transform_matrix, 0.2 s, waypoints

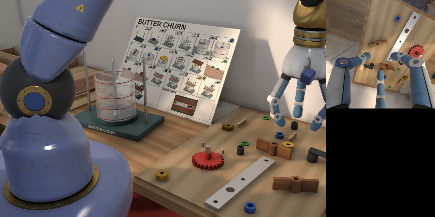R 451 -275 171, 0 0 -100, 16 99 0, 53, tips 0 -35 147, 30 18 147, -30 17 147. Base. Camera -221 -488 475, 70 59 -39, 64 -77 -1
matrix: -0.986 0.164 -0.004 0.451 0.164 0.986 0.005 -0.275 0.005 0.004 -1.000 0.171; gripper: 0.053; thumb: 0.000 -0.035 0.147; index: 0.030 0.018 0.147; middle: -0.030 0.017 0.147
base: 0.000 0.000 0.000

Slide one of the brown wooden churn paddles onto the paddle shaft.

matrix: -0.996 0.086 0.001 0.448 0.086 0.996 -0.002 -0.282 -0.001 -0.002 -1.000 0.132; gripper: 0.052; thumb: 0.000 -0.034 0.147; index: 0.029 0.017 0.147
